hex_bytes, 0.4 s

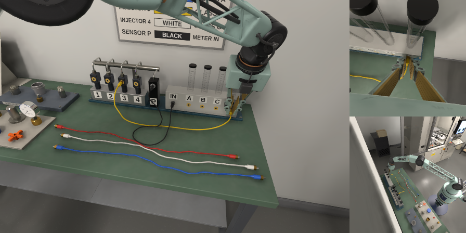R 251 436 620, 6 94 33, 99 0 -16, 12. Base. Camera 508, 2 61 79, 100 -3 0

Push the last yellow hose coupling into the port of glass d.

7F880080680F7FF7F7D6D800800800
